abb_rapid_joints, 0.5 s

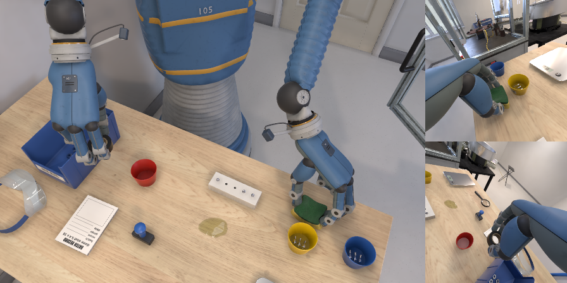R joints 160 8 -13 115 -18 -6 15, 661 -441 1054, 0 0 -100, 97 -26 0, 51, tips 27 33 198, 42 108 200, 11 112 199, -19 69 90. L joints 113 -1 35 67 87 46 -61, 932 65 899, 22 -18 -96, -78 -62 -6, 59, tips 26 -34 199, 42 -119 200, 12 -119 200, -18 -66 99. Torso joints 214. Camera 1269 -324 1761, -59 18 -79, 30 95 0
T_ROB_R: MoveAbsJ [160.1,8.0,-13.3,115.0,-17.5,-6.4,15.4], vmax, fine, tool0;
T_ROB_R: g_MoveTo 51.3;
T_ROB_R: Set_thumb [26.6,32.8,197.9];
T_ROB_R: Set_index [41.7,108.5,199.8];
T_ROB_R: Set_middle [10.9,111.7,199.3];
T_ROB_R: Set_ring [-19.3,69.4,89.7];
T_ROB_L: MoveAbsJ [113.2,-1.0,34.8,66.9,87.2,45.8,-61.3], vmax, fine, tool0;
T_ROB_L: g_MoveTo 59.3;
T_ROB_L: Set_thumb [26.1,-33.9,198.6];
T_ROB_L: Set_index [41.9,-118.9,199.9];
T_ROB_L: Set_middle [11.6,-119.4,199.7];
T_ROB_L: Set_ring [-18.4,-65.6,99.1];
Set_torso [214.2];

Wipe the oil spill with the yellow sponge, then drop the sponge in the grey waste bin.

T_ROB_R: g_MoveTo 36.5;
T_ROB_R: Set_thumb [27.9,50.0,195.0];
T_ROB_R: Set_index [39.9,99.6,197.8];
T_ROB_R: Set_middle [11.1,103.9,197.4];
T_ROB_R: Set_ring [-18.8,69.0,90.1];
T_ROB_L: MoveAbsJ [117.2,1.0,37.2,68.9,89.7,47.2,-65.9], vmax, fine, tool0;
T_ROB_L: g_MoveTo 44.0;
T_ROB_L: Set_thumb [26.4,-40.5,197.6];
T_ROB_L: Set_index [41.9,-116.9,199.9];
T_ROB_L: Set_middle [11.5,-115.9,198.8];
T_ROB_L: Set_ring [-18.4,-64.8,103.5];
